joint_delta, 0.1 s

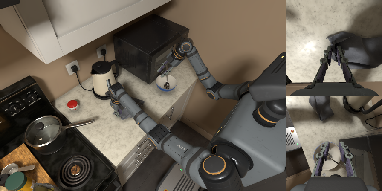R joints 31 22 104 45 -109 -57, 573 -228 1095, 36 35 -86, 92 -31 25, 31. L joints 49 -12 51 -8 -99 8, 634 105 934, 1 0 -100, 0 -100 0, 15. Torso joints 785. Camera 181 463 1816, 38 -50 -78, -76 -65 4

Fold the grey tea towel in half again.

L500499506499494500500
